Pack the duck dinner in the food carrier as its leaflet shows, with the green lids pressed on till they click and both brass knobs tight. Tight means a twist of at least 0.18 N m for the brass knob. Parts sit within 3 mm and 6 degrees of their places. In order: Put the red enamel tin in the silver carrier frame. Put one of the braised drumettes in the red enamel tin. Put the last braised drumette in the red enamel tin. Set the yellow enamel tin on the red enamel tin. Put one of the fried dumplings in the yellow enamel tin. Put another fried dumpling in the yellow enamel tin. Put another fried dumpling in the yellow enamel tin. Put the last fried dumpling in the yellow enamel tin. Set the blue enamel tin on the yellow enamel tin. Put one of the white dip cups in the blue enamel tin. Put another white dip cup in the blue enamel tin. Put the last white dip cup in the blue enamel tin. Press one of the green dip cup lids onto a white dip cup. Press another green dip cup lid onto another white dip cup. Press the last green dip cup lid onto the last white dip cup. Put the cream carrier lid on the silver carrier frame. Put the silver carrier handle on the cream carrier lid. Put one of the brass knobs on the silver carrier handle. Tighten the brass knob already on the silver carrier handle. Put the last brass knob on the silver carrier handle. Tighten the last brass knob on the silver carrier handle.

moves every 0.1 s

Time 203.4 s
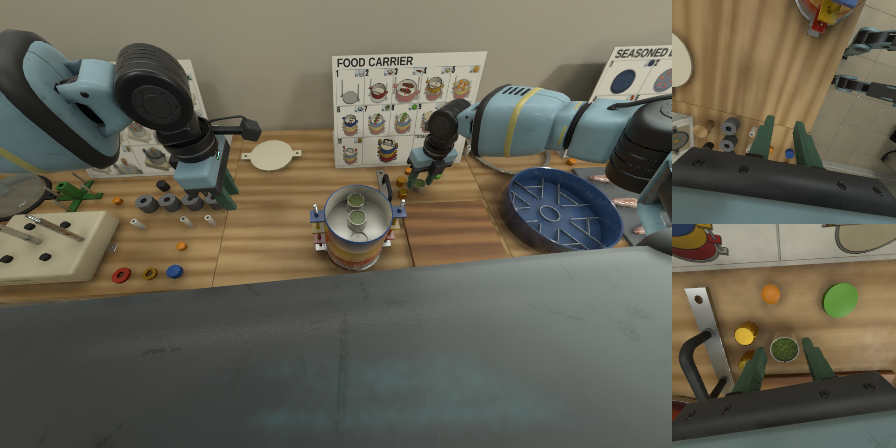C560 R566634362500600500597500524050e606547305 L451592317501600500510500401028e383535278 E494560

hold
hold
R500500500
hold
R500500500500500500496
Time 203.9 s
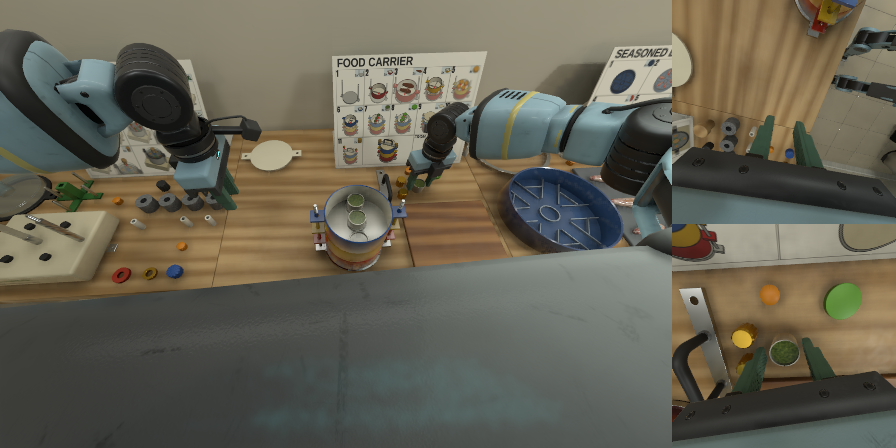C560 R566636363500600500597500524050e606548306 L451592317501600500510500401028e383535279 E494560

hold
R500500500500500500496
hold
R500500500500500500496
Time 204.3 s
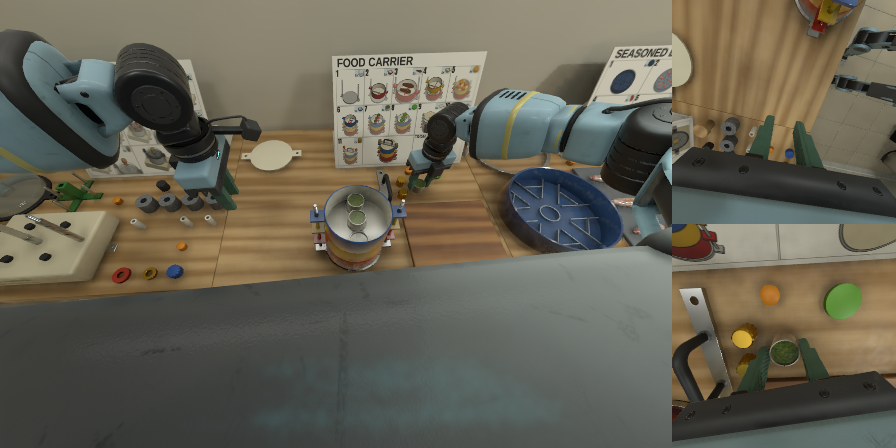C560 R566636363500600500597500524041e606548306 L451592317501600500510500401028e383535279 E494560

hold
R500500500500500500496
hold
R500500500500500500496
R500500500500500500505
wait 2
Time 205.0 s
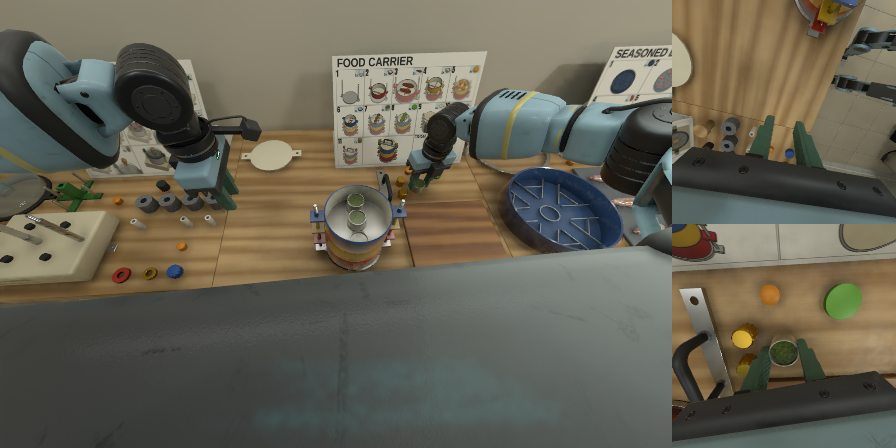C560 R566636363500600500597500524037e606548305 L451592317501600500510500401028e383535279 E494560

R500494499e501493500
R499487499
R499478500
R498473500
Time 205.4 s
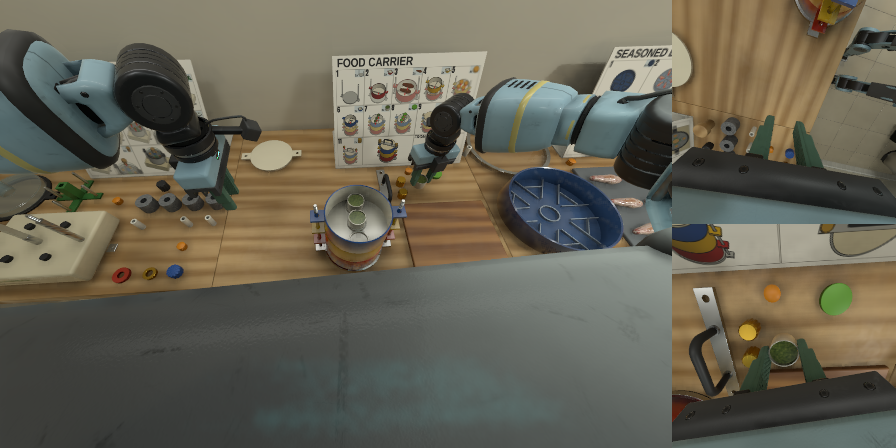C560 R566631362500600500597500524037e607544305 L451592317501600500510500401028e383535278 E494560

R494469498
R489469494500501500500
R484474489500502500500e501483499
R480479486500503500500
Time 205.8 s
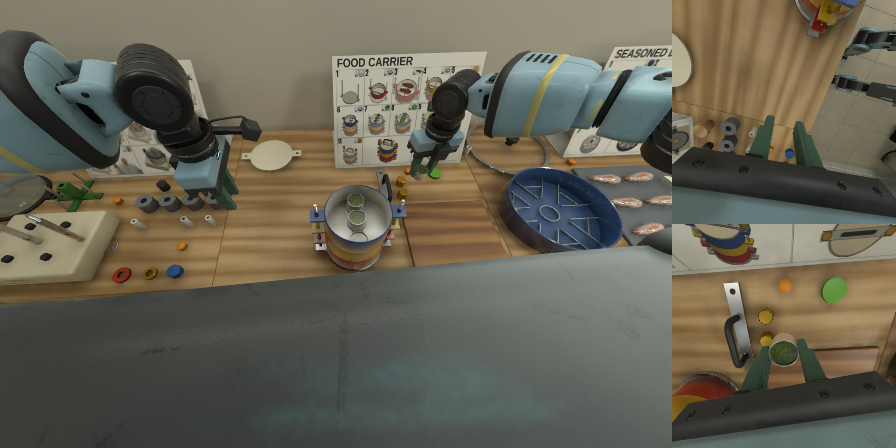C560 R560617359500600501598500522037e608538304 L451592317501600500510500401028e383536279 E494560

R477480485500503500500
R476479485499503500500
R476477486499503500500
R476477486500503500500
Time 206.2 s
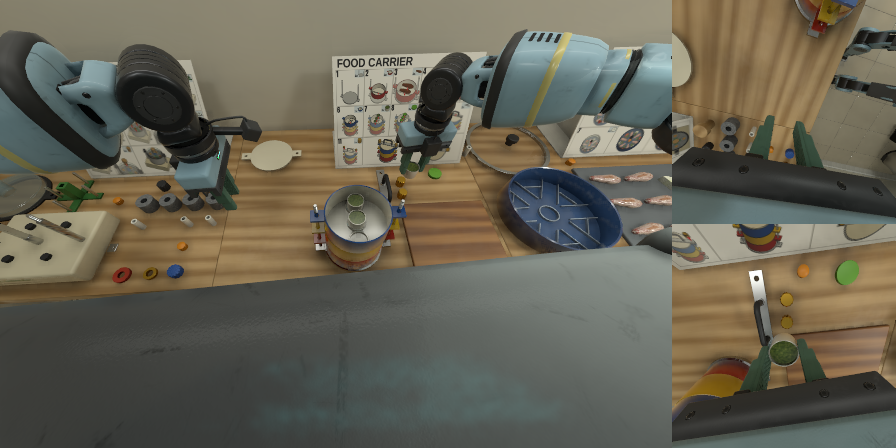C560 R550608353500600500598500517037e607533305 L451592317501600500510500401028e383536279 E494560

R476478486500503500500e492485503
R475478486500503500500
R475479486499503500500
R475477487500503500500
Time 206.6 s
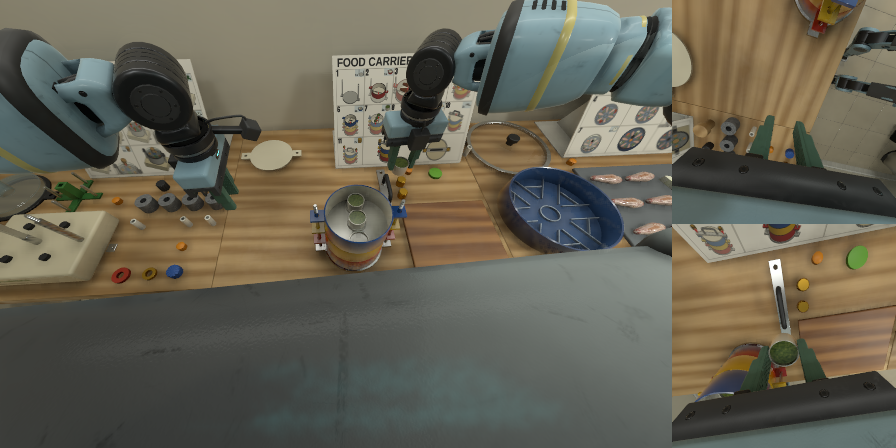C560 R539598346501600500599499513037e603526306 L451591317501600500510500401028e383535278 E494560

R476480486500503500500
R476480486500503500500
R477482484499503500500
R479482483500502500500e489486501
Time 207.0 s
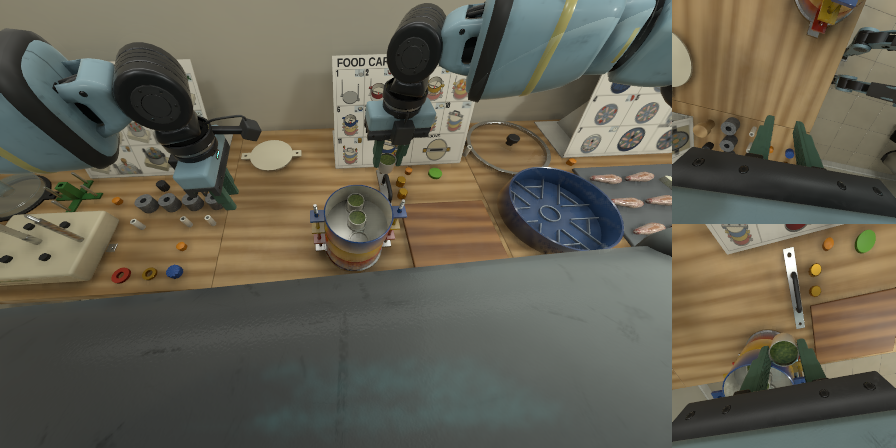C560 R529589340501600500600499508037e598522307 L451592317501600500510500401028e383535278 E494560

R483487479500502500500e493487499
R486491475e497491499
R490498471e500495499
R492502468e501497499
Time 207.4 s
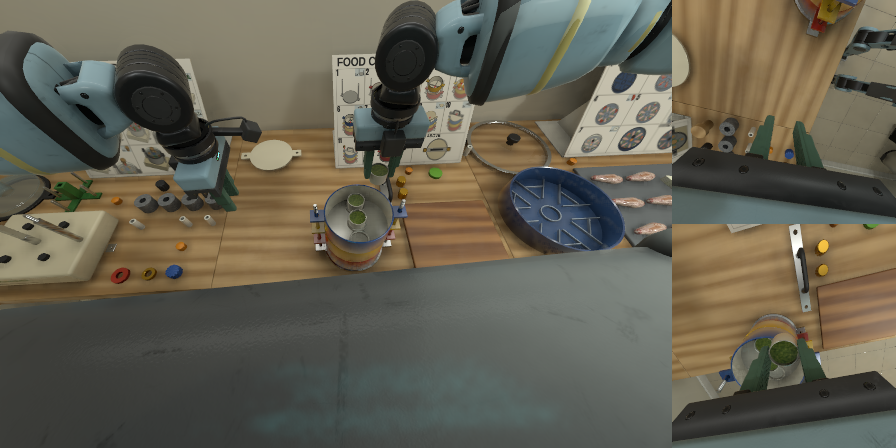C560 R524586328501600500600499507037e596518307 L451591316501600500510500401028e383536278 E494560

R491498467e500493498
R491502466e497496500
R491501467e496496500
R490498469e494493500
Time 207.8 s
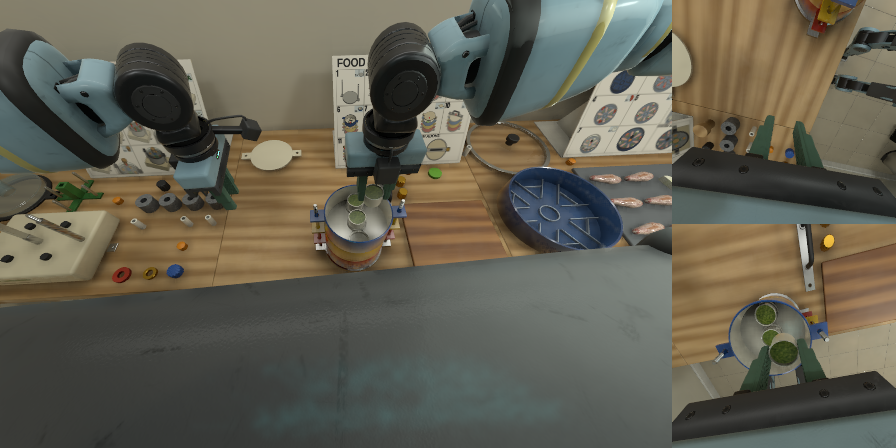C560 R520587315501600501600499507037e595517307 L451592317501600500510500401028e383536279 E494560

R489502470
R490508472499500500500
R490513481
R492524487
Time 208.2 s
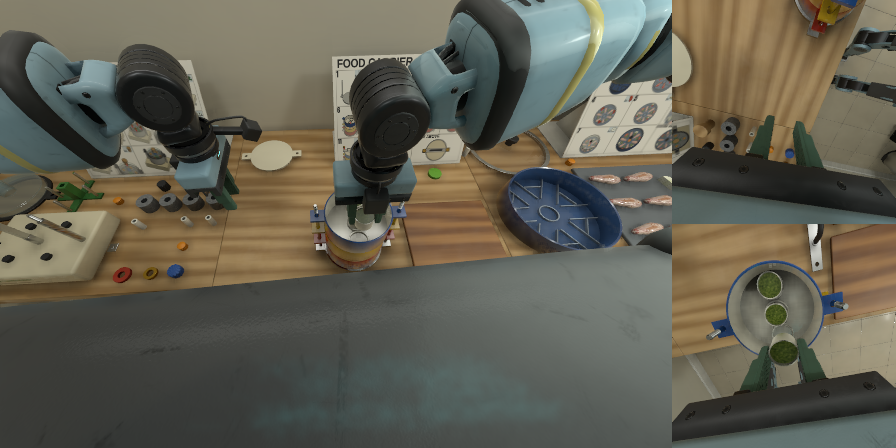C560 R516592304501600500600499507037e590516309 L451592317501600500510500401028e383536279 E494560

R496530493
R499528498e494513505
R501523499e496510504
R500516499e497508503
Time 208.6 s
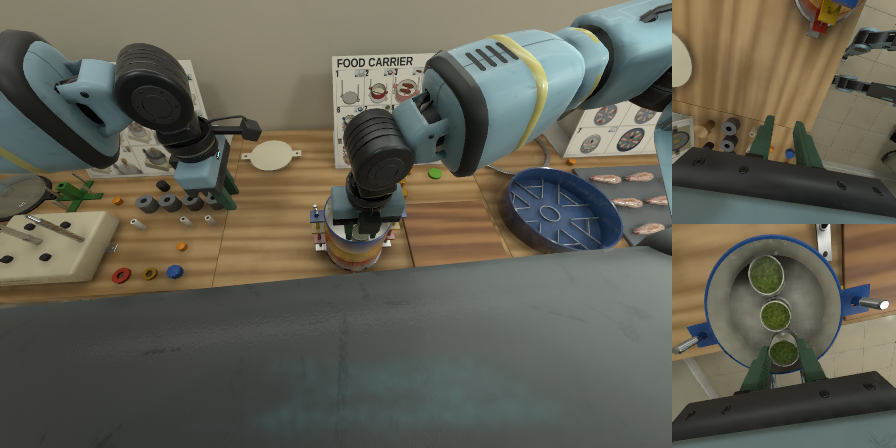C560 R515602302501600500600499507037e587520310 L451592317501600500510500401028e383535278 E494560

R500509499e499505501
hold
hold
hold
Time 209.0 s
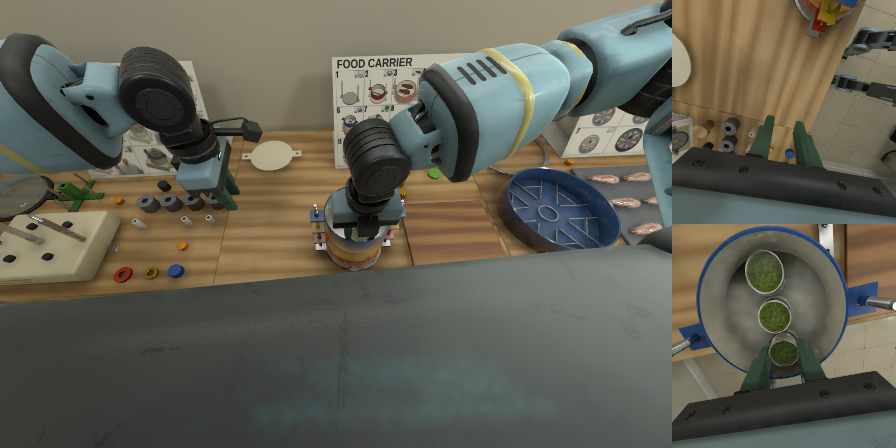C560 R515605303500600500600500507037e587523312 L451593317501600500510500401028e383536279 E494560

hold
hold
R500501500
hold
R500502500
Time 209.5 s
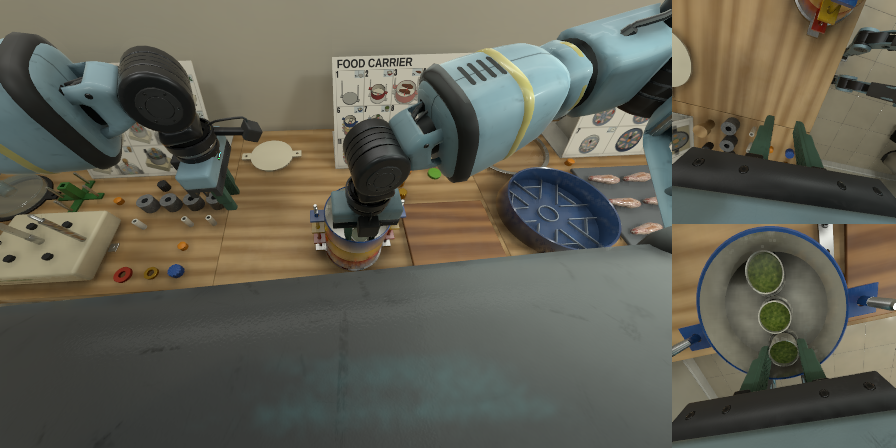C560 R515605303500600500600500507037e587523312 L451593317501600500510500401028e383536279 E494560

R500502500
R500502500
R500502501
hold
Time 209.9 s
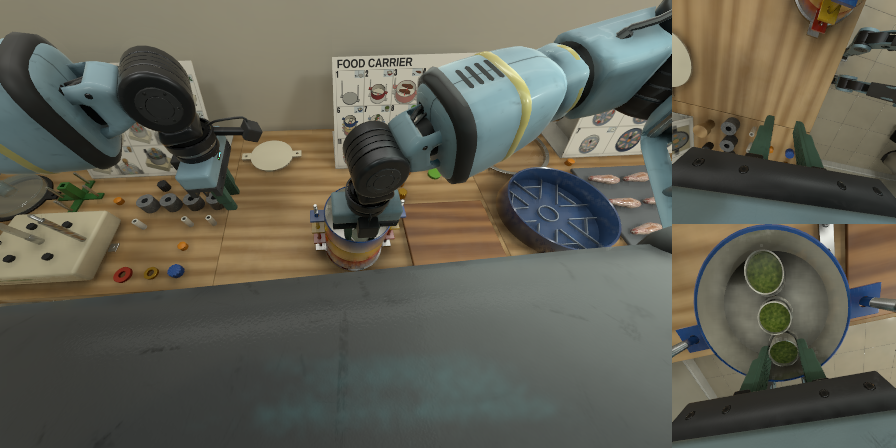C560 R515606303500600500600500507037e587524312 L451593317501600500510500401028e383536279 E494560

R500501500
hold
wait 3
R500501500500500500514
R500501500500500500509
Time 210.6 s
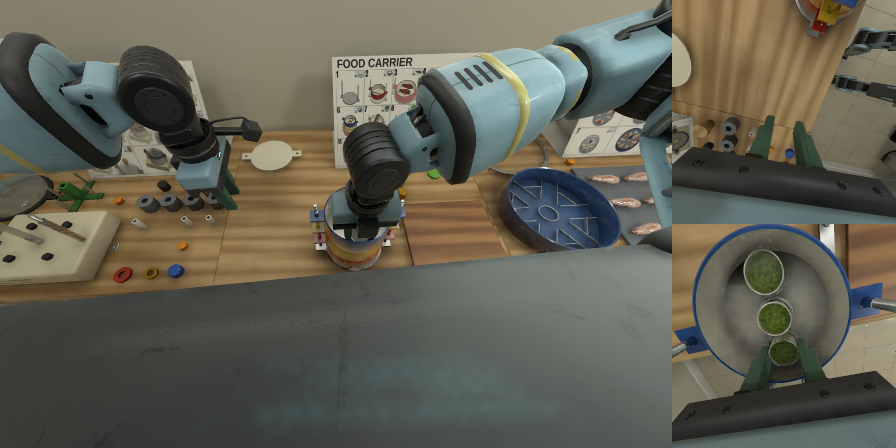C560 R515606303500600500600500507037e587524312 L451593317501600500510500401028e383536279 E494560

hold
hold
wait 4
R500492500e503500501 Le499505502
R500483500
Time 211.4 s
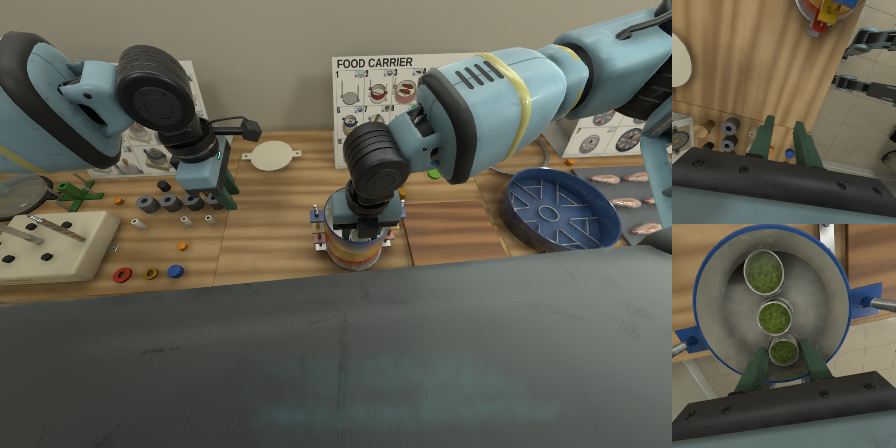C560 R515604303500600500600500507046e587523311 L451592317501600500510500401028e383535278 E494560

R502474499
R502464502501500500504
R503469507
R504475516
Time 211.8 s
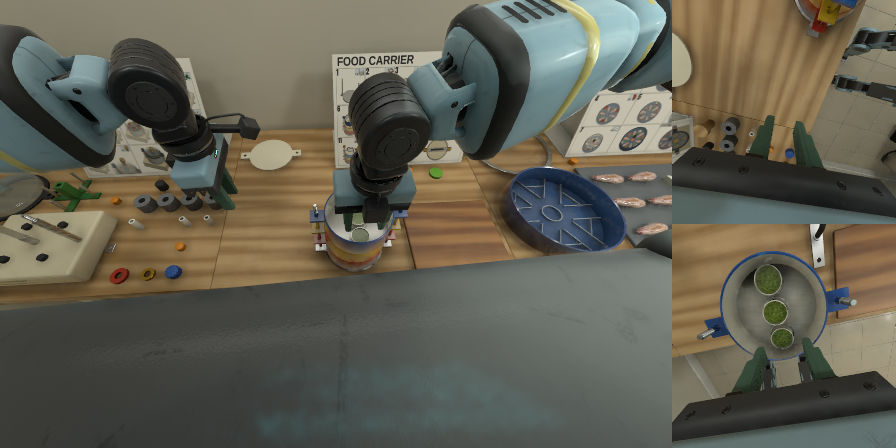C560 R516592302500600501600500507050e590516308 L451590316501600500510500401028e383535278 E494560

R508485527499500500500
R512495536e513501496
R515500539
R515499540500500500503
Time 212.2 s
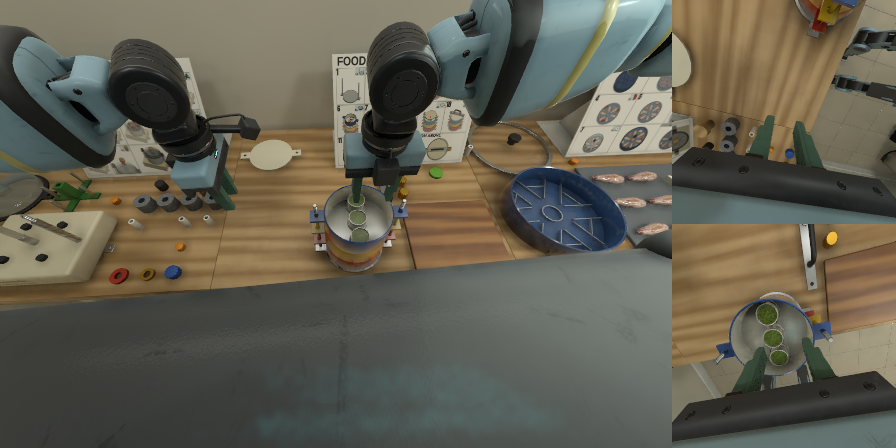C560 R521586317500600500600500507050e595516306 L451590316501600500510500401028e383535278 E494560

R514499541
R513500541
R511500540e499503501
R511500540
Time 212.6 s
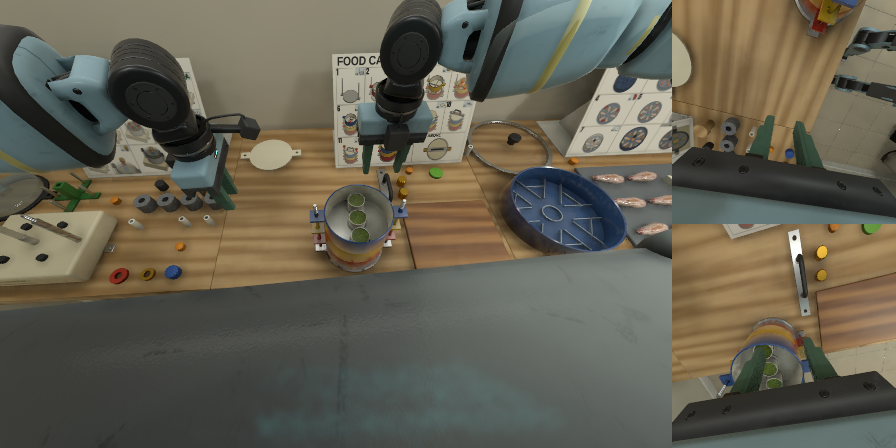C560 R526587335500600499600500507053e597520307 L451591316501600500510500401028e383535278 E494560

R516503535
R523509530501500500505
R529511526
R531515521
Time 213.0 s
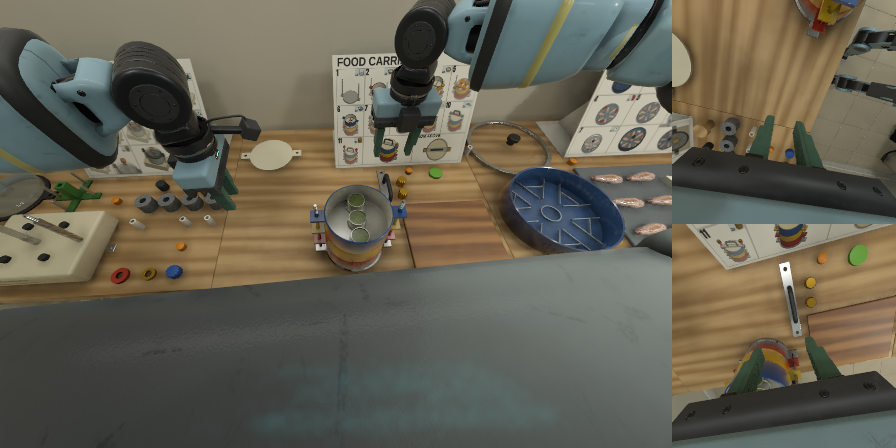C560 R535590349500600500600500507058e599524307 L451591316501600500510500401028e383535278 E494560

R533517519500500500497e514509496
R533518519e513508496
R534517518
R534515518
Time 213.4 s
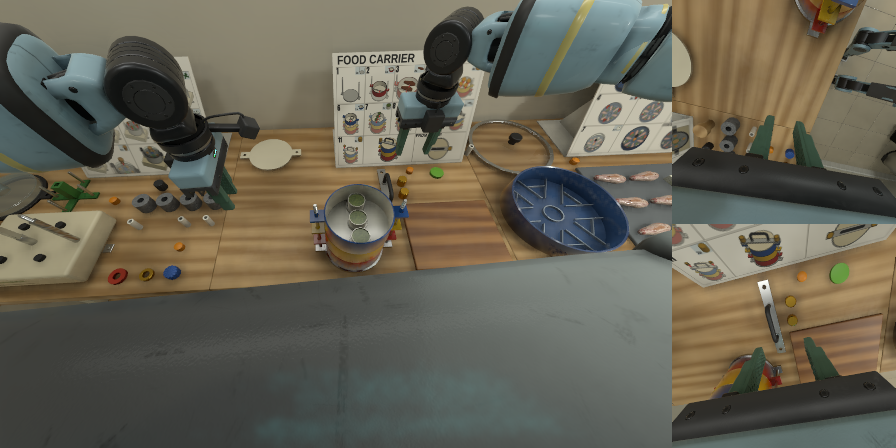C560 R548595355500600500600500507055e605527304 L451590315501600500510500401028e383535278 E494560

R533516519
R533518521
R532517522
R532516521e500509500
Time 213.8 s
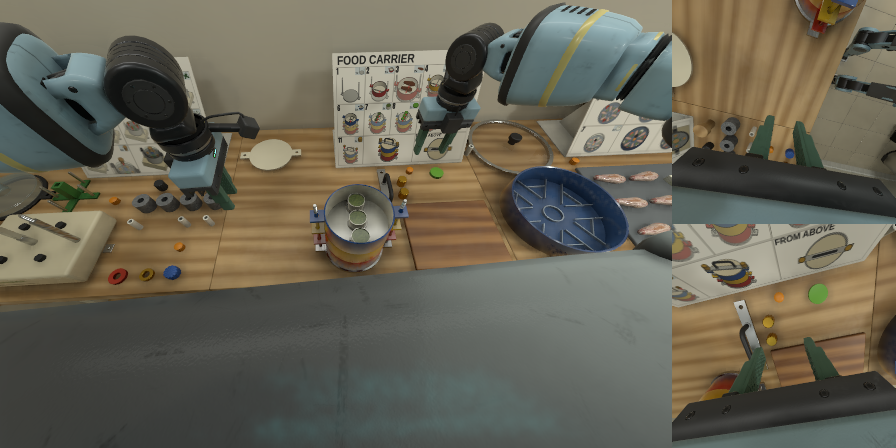C560 R564603365500600500600500507055e608532304 L451590316501600500510500401028e383535278 E494560

R531516520e498508501
R531516519
R532519518
R530518517
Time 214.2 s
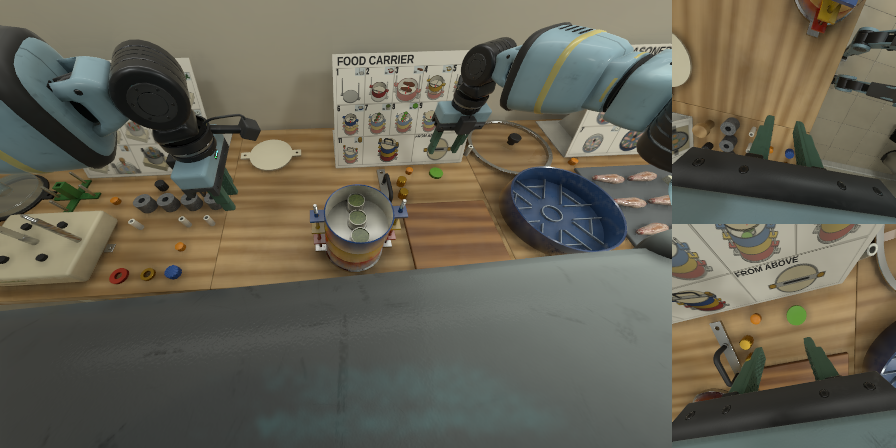C560 R576610373500600499600500507055e607538305 L451591316501600500510500401028e383535278 E494560

R521525511
R511529505
R504526502
R501519502
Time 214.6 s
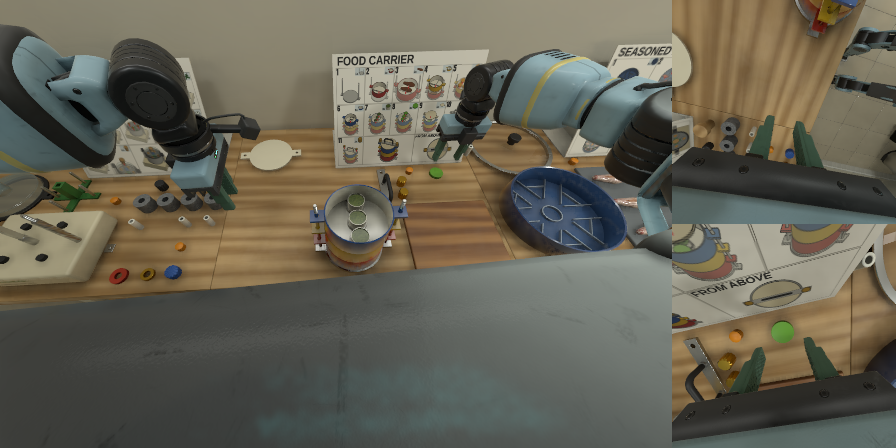C560 R584622377500600500600500507055e604545306 L451590316501600500510500401028e383535278 E494560

R499509501
R499503500
hold
hold
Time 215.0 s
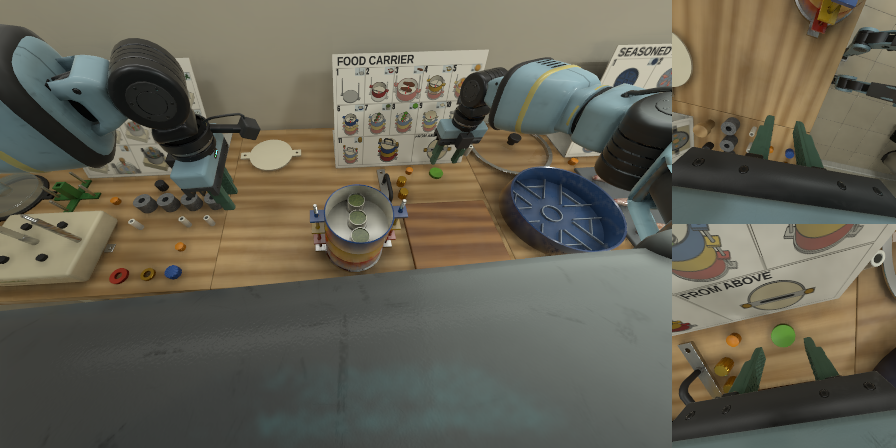C560 R584625377500600500600500507055e604547306 L451590316501600500510500401028e383535278 E494560

R500504500
R500508500
R500513500e496503502
R499516499e495505502
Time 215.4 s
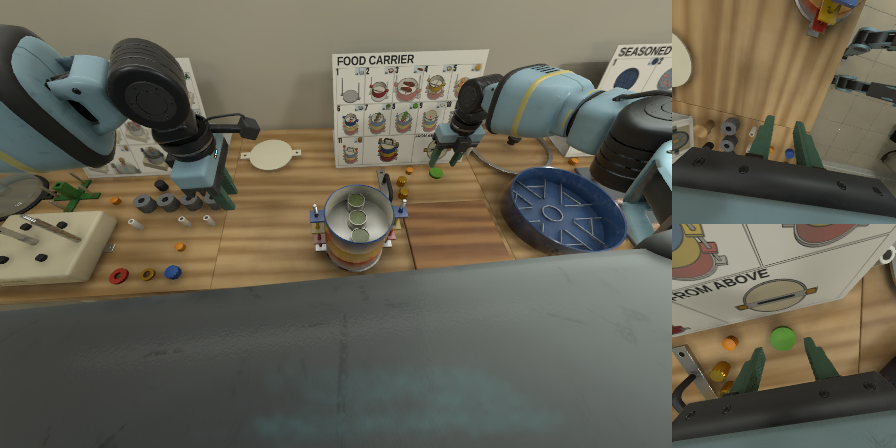C560 R584629377500600500600500507055e603548307 L451590316501600500510500401028e383535278 E494560

R499518499
R499517499
R499515499
R499510500
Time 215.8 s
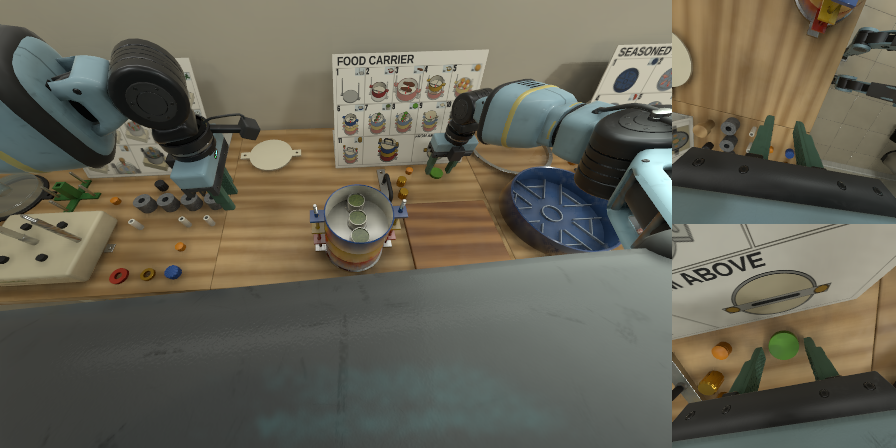C560 R583635377500600500600500507055e601552307 L451590316501600500510500401028e383535278 E494560

R500505500
hold
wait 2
R500501500
R499502501
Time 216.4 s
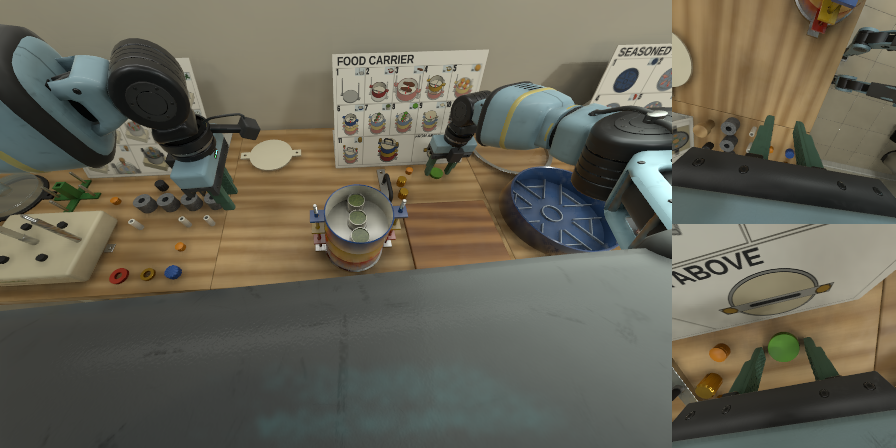C560 R583636377500600500600500507055e600553307 L451590316501600500510500401028e383535278 E494560

R499503501
R499503500
R500502500
hold
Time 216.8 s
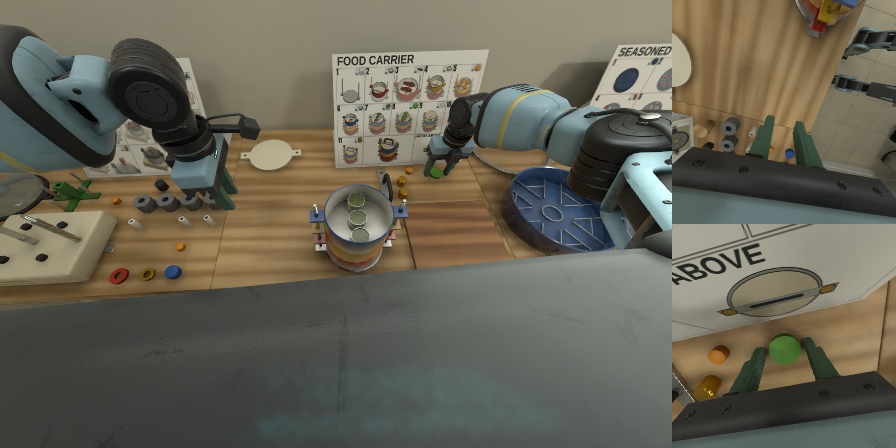C560 R583638377500600500600500507055e599554307 L451590316501600500510500401028e383535278 E494560

hold
R500500500500501499460
R500500500500501499460
R500500500500500500460
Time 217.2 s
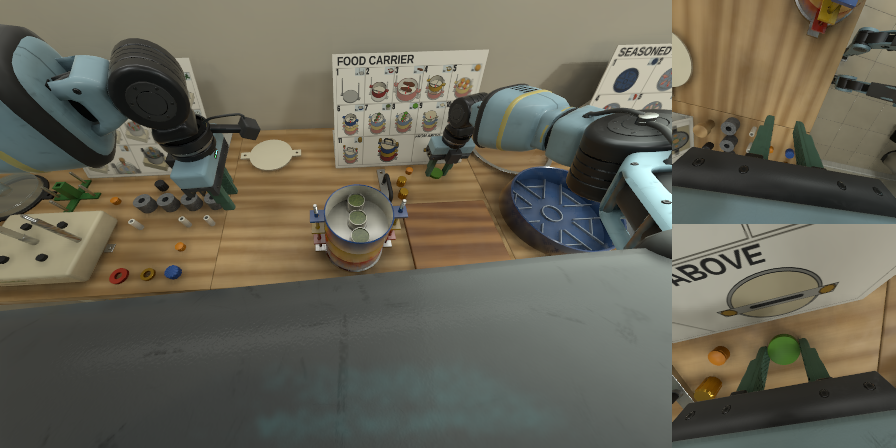C560 R583638377501600500600499507042e599553307 L451590316501600500510500401028e383535278 E494560

R500500500500500500460
R500500500500500500490
R500500500500500500490
R500500500500500500490
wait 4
R500493500
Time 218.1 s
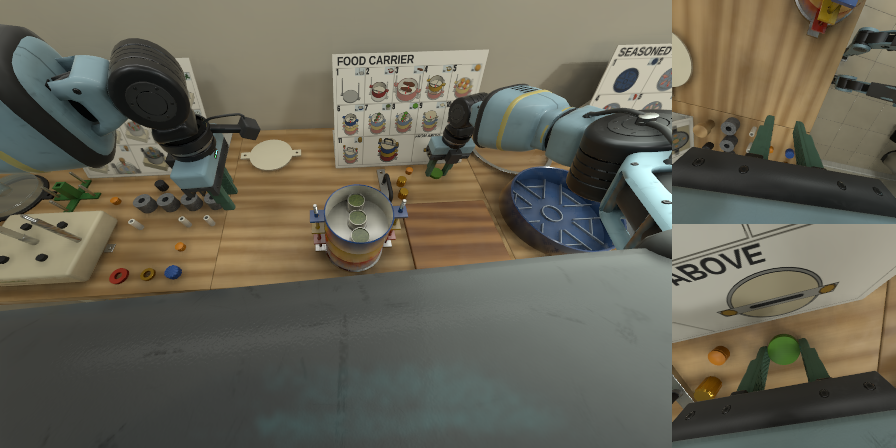C560 R583638377501600500600499507041e599553307 L451590316501600500510500401028e383535278 E494560

R499485500
R497476500
R494471497
R488471492
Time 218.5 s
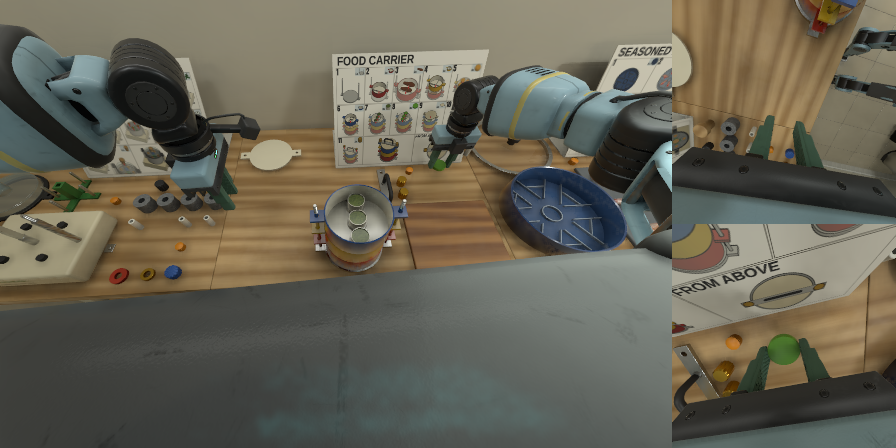C560 R581627376501600500600499507041e603548307 L451590316501600500510500401028e383535278 E494560

R481475486e512479495
R477477482e511479495
R474477479e510481495
R473478478e507484495
